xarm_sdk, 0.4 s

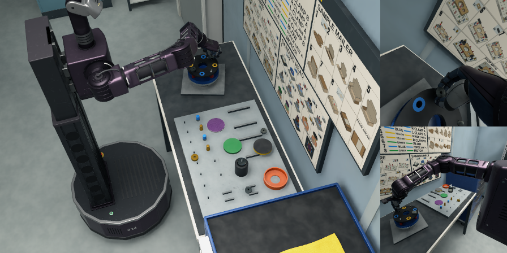R 567 103 121, 0 1 -100, 99 -12 0, 18, tips 12 23 104, 20 54 105, 5 52 105, -9 35 48, -18 33 44. Base. Camera 129 -1400 1577, 12 61 -78, 96 -28 -7
arm.set_servo_cartesian([567.4, 103.4, 120.8, 179.9, -0.5, 83.3])
arm.set_gripper_position(187)
arm.move_thumb(11.9, 22.6, 104.3)
arm.move_index(20.0, 53.5, 105.3)
arm.move_middle(5.2, 52.3, 105.2)
arm.move_ring(-8.7, 34.6, 48.2)
arm.move_little(-17.7, 33.1, 43.5)
base.move(0.0, 0.0, 0.0)

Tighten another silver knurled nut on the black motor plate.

arm.set_servo_cartesian([566.9, 101.6, 119.2, 179.9, 0.2, 48.7])
arm.set_gripper_position(27)
arm.move_thumb(15.2, 41.9, 98.3)
arm.move_index(18.8, 46.1, 103.1)
arm.move_middle(4.8, 44.6, 102.0)
arm.move_ring(-8.8, 34.8, 48.0)
arm.move_little(-17.7, 34.1, 43.6)
